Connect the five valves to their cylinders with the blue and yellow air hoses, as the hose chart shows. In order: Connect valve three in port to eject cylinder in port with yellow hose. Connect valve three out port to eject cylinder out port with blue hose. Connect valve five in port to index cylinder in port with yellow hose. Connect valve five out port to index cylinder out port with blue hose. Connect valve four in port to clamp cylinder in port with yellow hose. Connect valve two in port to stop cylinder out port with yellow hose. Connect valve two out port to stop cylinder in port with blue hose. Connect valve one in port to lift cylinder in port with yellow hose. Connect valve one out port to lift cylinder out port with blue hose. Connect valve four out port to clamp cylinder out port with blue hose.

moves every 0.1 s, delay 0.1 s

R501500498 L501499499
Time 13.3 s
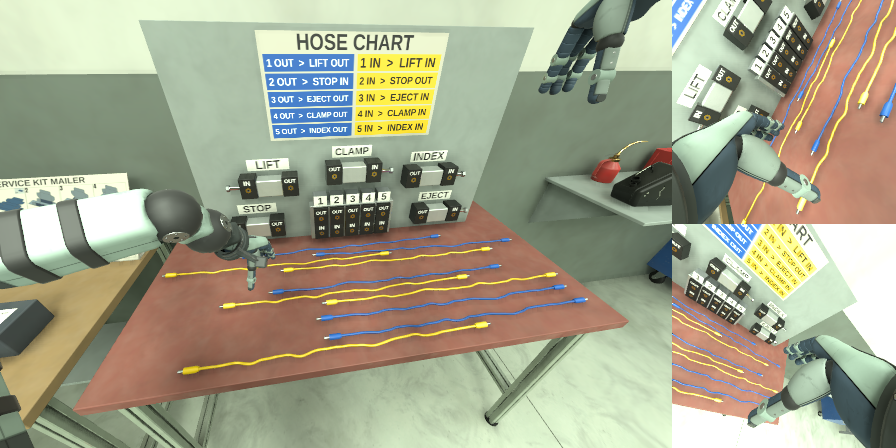C534 R573502333500600500522500597081t513490603i518589604m503590605r489590602e565515262 L460596353500600499478499403081t513510603i518411604m503411605r489410602e404534285 E512534

E494510
E480534
E464561
L500499498 E455575
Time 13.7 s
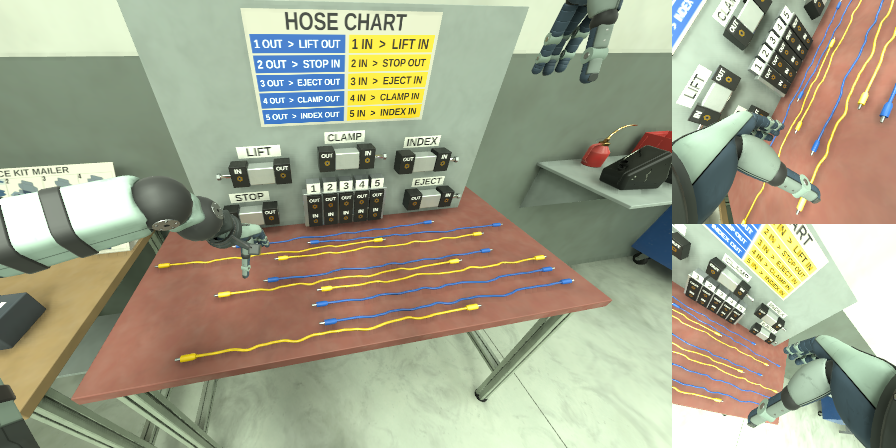C539 R568501337500600500518500598081t513490603i518589604m503590605r489590602e563513266 L454595352500600499482499402081t513510603i518411604m503411605r489410602e401533282 E510538

E459568
hold
hold
hold
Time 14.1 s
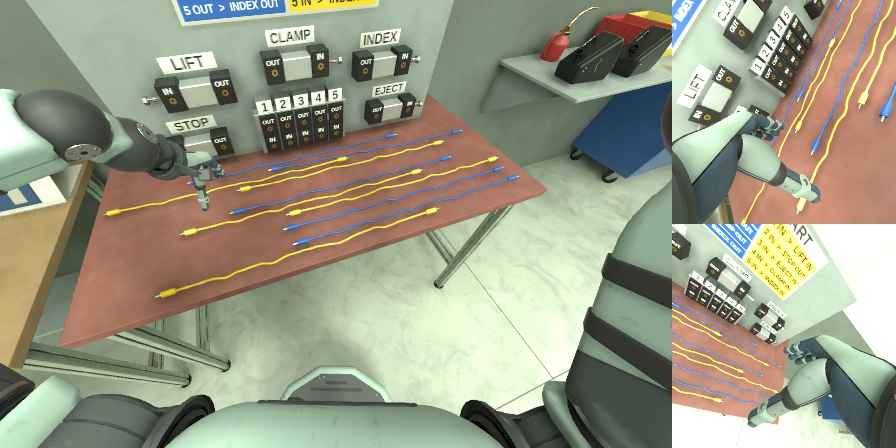C554 R550496351500600500502500600081t513490603i518589604m503590605r489590602e557509280 L435590347501600499498499400081t513510603i518411604m503411605r489410602e394528269 E501554

hold
hold
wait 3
R501496498e500496500 L501496499e501496502
R501491498e500491500 L501490499e501491502
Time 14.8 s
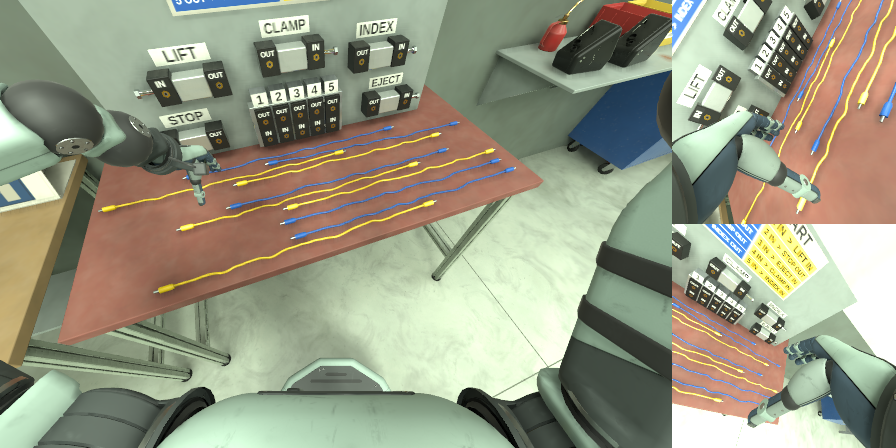C554 R549496351500600500501500600081t513490603i518589604m503590605r489590602e556508280 L434590346501600499499499400081t513510603i518411604m503411605r489410602e394527269 E500554

R501485498e500486501 L501484499e501485502
R501481498e499484504 L501479499e501481501
R501476498e494487510 L501475499e501478500
R501474499e492485508 L500473499e502477500
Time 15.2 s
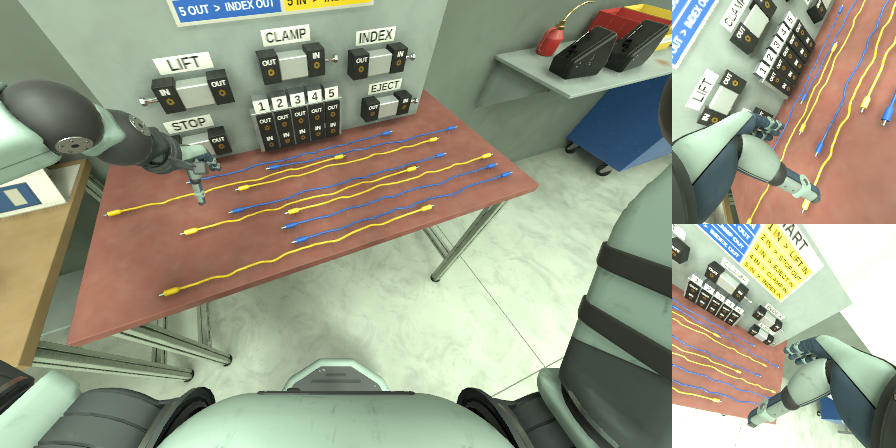C554 R549495351500600500501500600081t513490603i518589604m503590605r489590602e556508280 L435589346501600499499499400081t513510603i518411604m503411605r489410602e394528269 E500554

R500477499e497481504 L500476499e501478501
R501477498e499480501 L501478499e501478501
R502477498e499479500 L501477498e501478501
R501477498e500479500 L501476498e501478501
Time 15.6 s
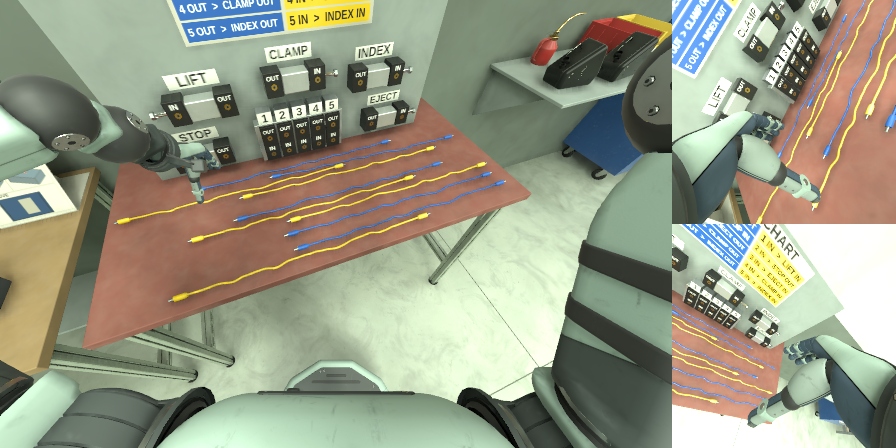C554 R549494351500600500501500600081t513490603i518589604m503590605r489590602e554509282 L434588346501600499499499400081t513510603i518411604m503411605r489410602e394526268 E500554

R501478498e501479501 L501477499e501478502
R501478499e500479501 L501477499e502478502
R501478499e501479501 L501478499e501478501
R501477498e501479501 L501477499e501478501
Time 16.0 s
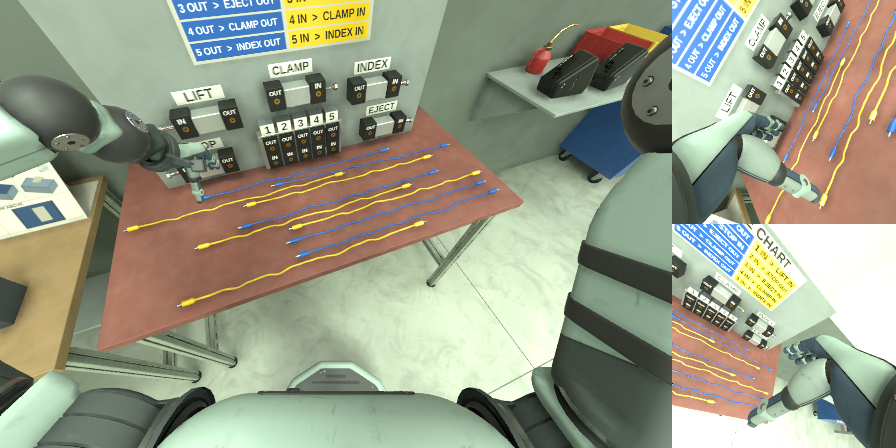C554 R549494351500600500501500600081t513490603i518589604m503590605r489590602e554509282 L434588346501600499499499400081t513510603i518411604m503411605r489410602e394526268 E500554

R502477498e501479501 L501477499e501478501
R502478498e501479501 L501478499e501478502
R501479498e501479501 L501478499e501478502
R501479499e501479501 L501477499e501478501
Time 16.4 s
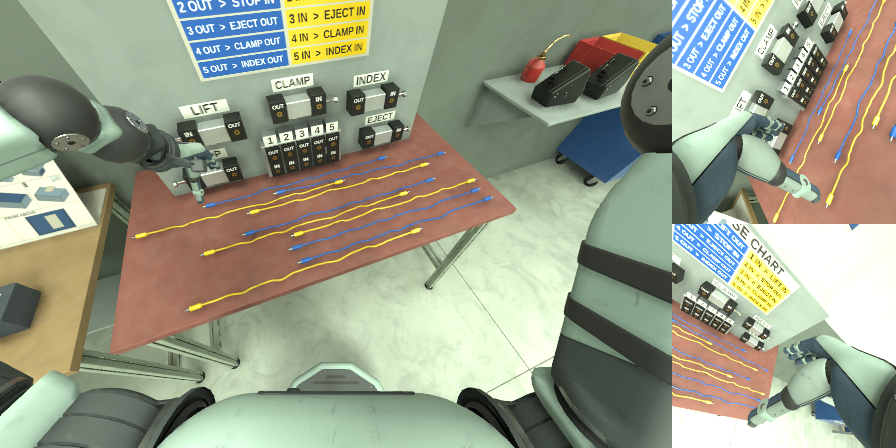C554 R549494351500600500501500600081t513490603i518589604m503590605r489590602e554510282 L434588346501600499499499400081t513510603i518411604m503411605r489410602e394527268 E500554

R501480499e503479500 L501478499e501478501
R501483498e508475494 L501483498e500480502
R502488497e508478492 L501488498e500486503
Re503490497
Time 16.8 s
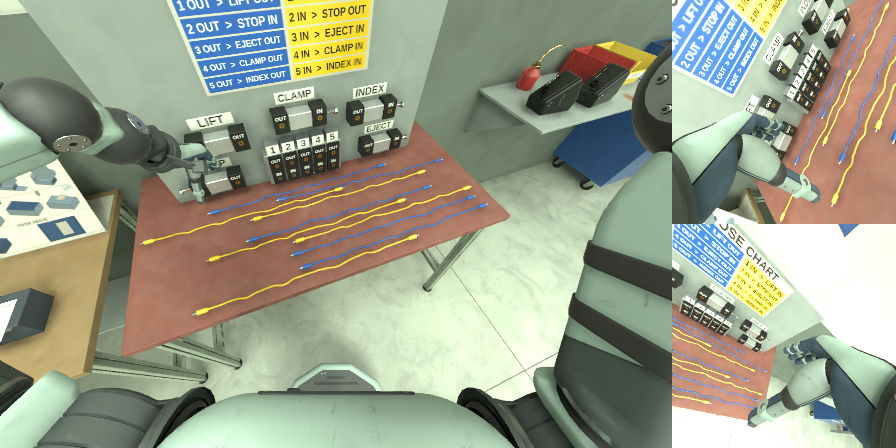C554 R549495351500600500501500600081t513490603i518589604m503590605r489590602e556509281 L434589346501600499499499400081t513510603i518411604m503411605r489410602e394528268 E500554

hold
hold
hold
L501498499
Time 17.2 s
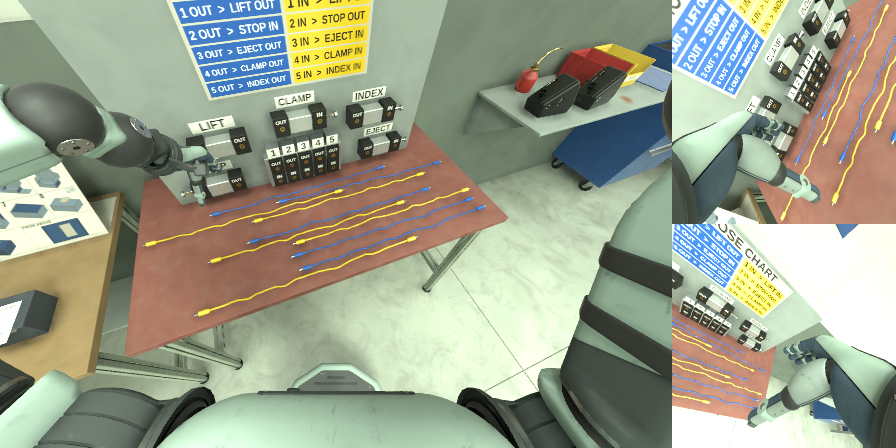C554 R549496351500600500501500600081t513490603i518589604m503590605r489590602e556508280 L434590346501600499499499400081t513510603i518411604m503411605r489410602e394528269 E500554

hold
hold
Li501500500r500511501
R501500498 Li502500500m501500500r500539494
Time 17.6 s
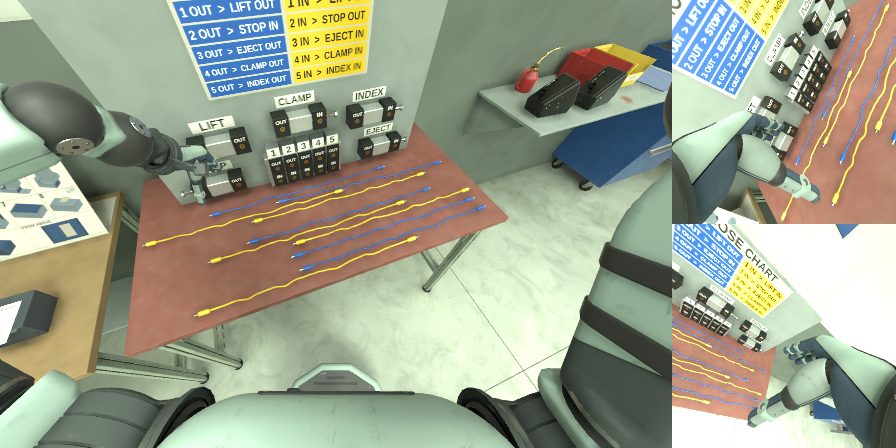C554 R549496351500600500501500600081t513490603i518589604m503590605r489590602e557508280 L434590346501600499499499400081t513510603i518411604m503411605r489410602e394528269 E500554

Lm502500500r501551474
Lr502539459
Lr502518462
Lr501504479
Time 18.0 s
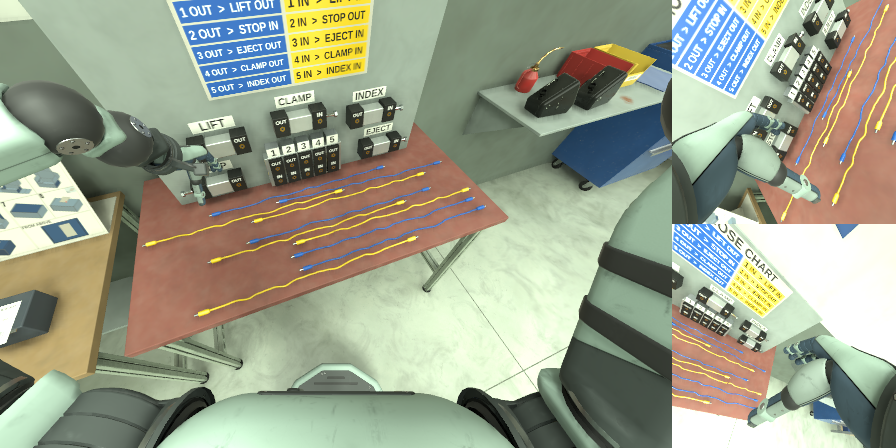C554 R549496351500600500501500600081t513490603i518589604m503590605r489590602e556508280 L434590346501600499499499400081t513510603i520411604m505411605r491463577e394528268 E500554

hold
Lr500500497
hold
Ri501500500r500489501
Rm501500500r500467495
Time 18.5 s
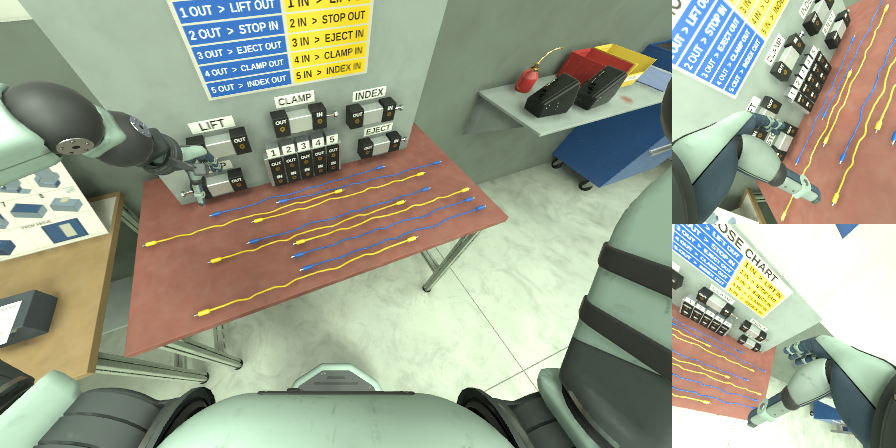C554 R549496351500600500501500600081t513490603i518589604m503590605r489590602e556508280 L434590346501600499499499400081t513511603i520411604m505411605r492466556e394528269 E500554

Ri502500500m502500500r501449473
Rr502458459
Rr502480461
hold
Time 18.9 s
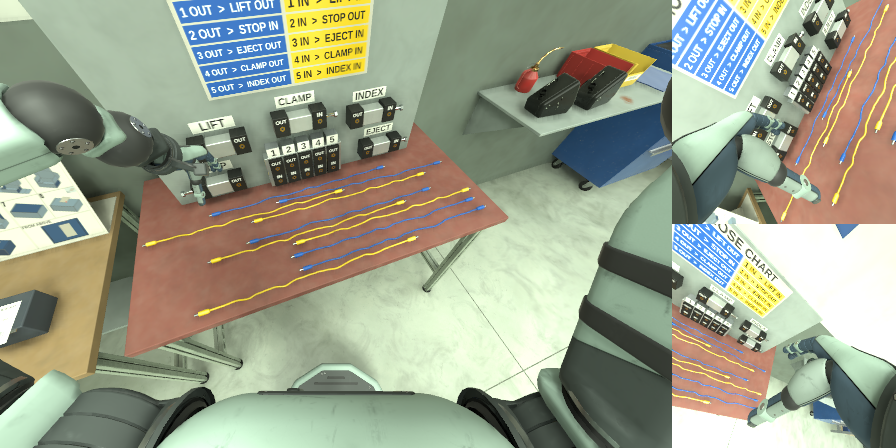C554 R549496351500600500501500600081t513490603i520589604m505590605r491535570e556508280 L434590346501600499499499400081t513511603i520411604m505411605r492466556e394528268 E500554

hold
R507509497500500499500t500501500i500497501m500499500 L497501498500500501500t500499500i500503501m500501500
R512519496t500504501i500493501m500496500 L494504497t500496501i500507501m500504500
R517528493501500499500t500507501i500490501m500493500 L491506495501500502500t500493501i500510501m500507500
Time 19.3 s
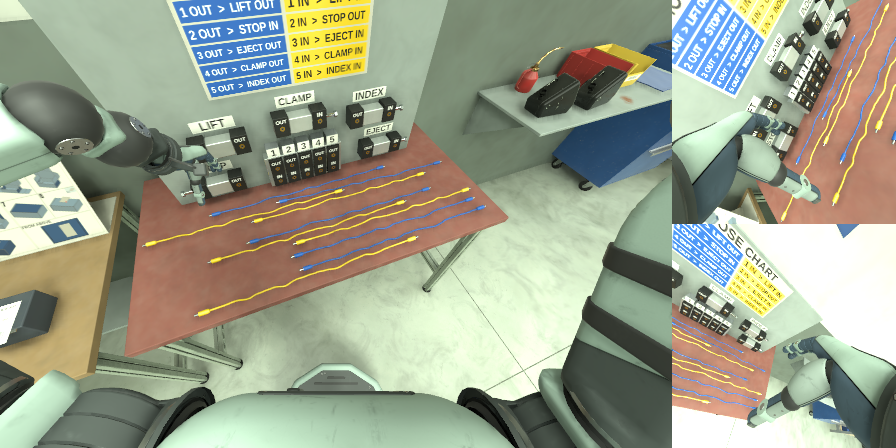C554 R550497351501600500501500600081t513490603i520588605m505589605r492534556e558507278 L434590346500600499499499400081t513510603i520412604m505411605r492466556e394528268 E500554

R522536491501500498500t500509501i500490500m500490500 L487508494501500503500t500491501i500510500m500510500
R524542490500500498500t500510500i500490500m500489500 L484510494500500503500t500490500i500510500m500511500
R525544491499499498500t500511500i500490500m500489500 L482511495500500503500t500489500i500510500m500511500
R526544493500500498500t500511500i500490500m500489500 L482512496500500502500t500489500i500510500m500511500
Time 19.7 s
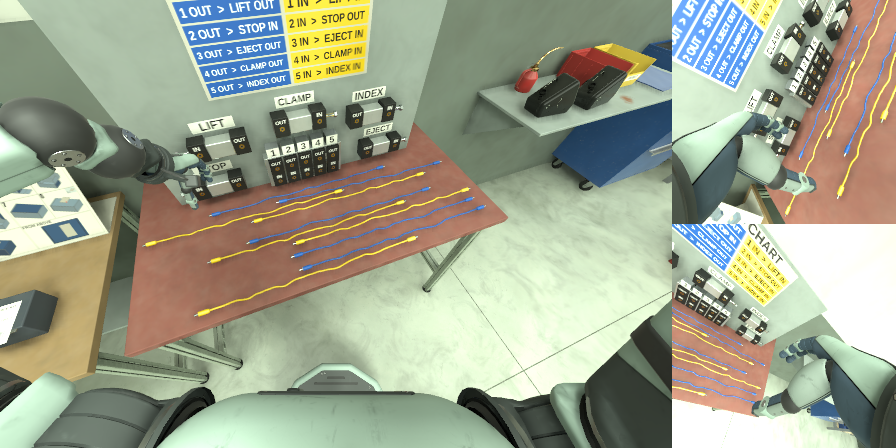C554 R558513349504600501501499600064t513500605i520575605m505579605r492534556e555500264 L428594345497600500499500400064t513500605i520425605m505422605r492466555e390531267 E500554

R527545493500500498500t500511500i500489500m500489500 L483512496500500502500t500489500i500511500m500511500
R528544491500500497500t500511500i500489500m500489500 L483511495500500503500t500489500i500511500m500511500
R528544491501501497500t500511500i500495500m500489500 L484510494501500504500t500489500i500505500m500511500
R528544491501501497500t500509500i500495500m500495500 L484510494501500503500t500491500i500505500m500505500
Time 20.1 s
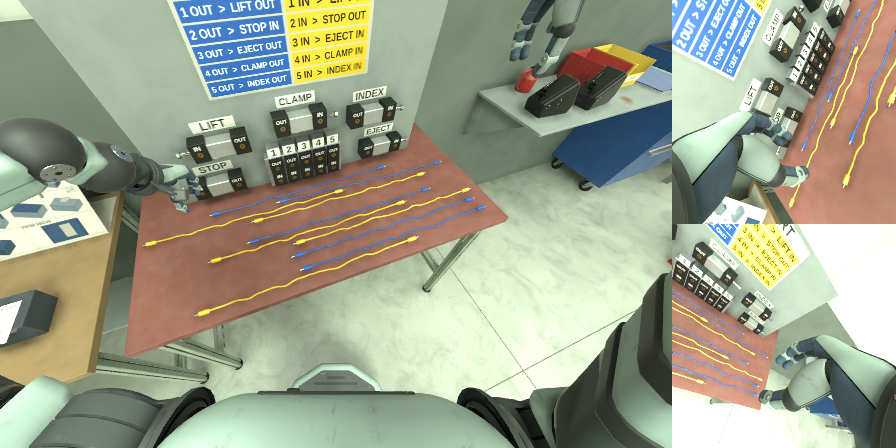C554 R570533346507600500501500600037t513513605i520561606m505565605r492534556e541501262 L420600343493600499499499400037t513487605i520438606m505435605r492466556e387536263 E500554

R527544492500500497500t500503500m500495500e492505509 L484510494500500503500t500497500m500505500
R526544492500500497500t500503500e498504509 L484511495500500503500t500497500
R527546492500500497500t500505499i500496499m500496499r500500499e501505513 L484511495500500503500t500495499i500503499m500504499
R527545492500500497500t499500500i500499500m500499500 L483511495501500503500t499500500i500501500m500501500
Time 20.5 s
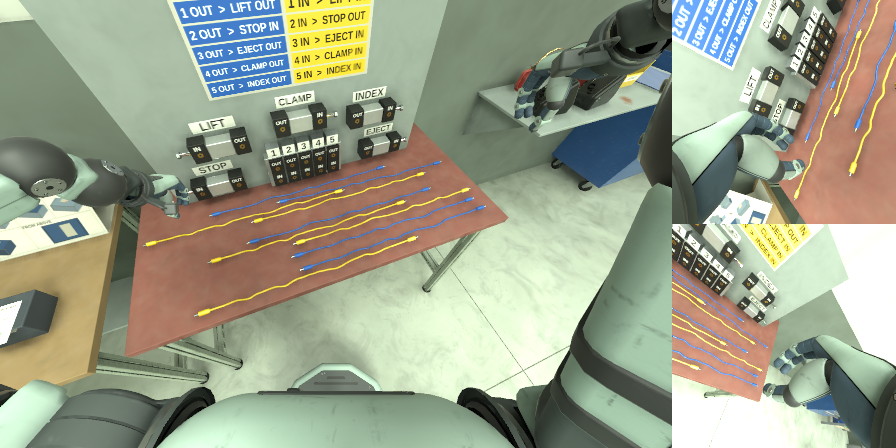C554 R582552343511599501501499600024t513521605i520557606m505557605r492534556e536503265 L412605341489599500499500400024t513480605i520443606m505443605r492466555e383542260 E500554

R527544492500500497500t499500500 L483511495501500503500t499500500
R527544492500500497500t500499500 L484511494500500503500t500501500
R526545492500500497500 L484510494500500503500
R527545492500501497500 L484510495500500503500e493520493
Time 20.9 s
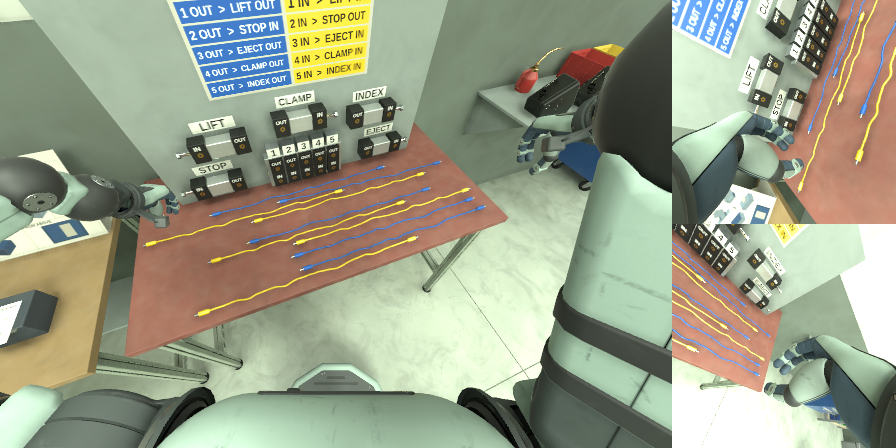C554 R593573340516599501501499600021t512522604i520556606m505556605r492534555e540506273 L404610339484599501499501400021t512478604i520444606m505444605r492466555e379548256 E500554

R527544492500501497500 L483511495500499503500e494522495
R526544492500500497500 L483511494500499503500
R526545492500500497500 L483511494501500503500
R527545492 L484511494501500504500
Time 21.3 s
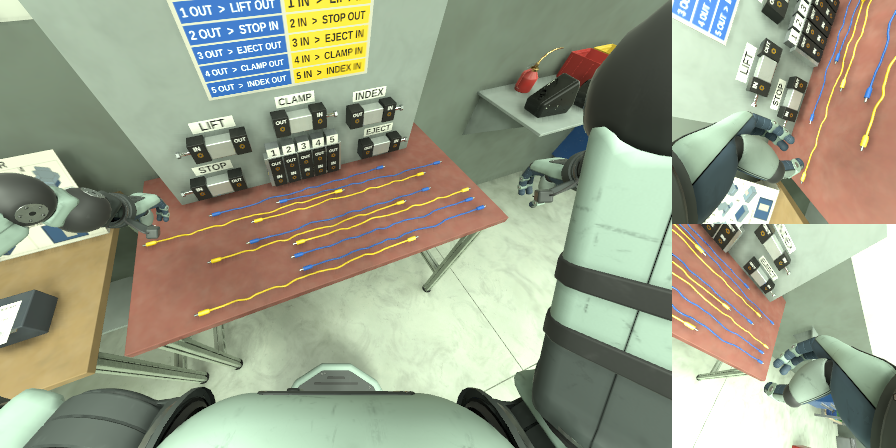C554 R605593336520598501501499600021t513522604i520556606m505556605r492534555e549510283 L396615338480598501499501400021t513478604i520444606m505444605r492466556e377557253 E500554

R526544492501500498500e530522524 L484510495500500503500
R526542492501500497500 L485510495500500503500
R524540493500500497500 L485510495501500503500
R519533494500500498500 L487508495500500502500
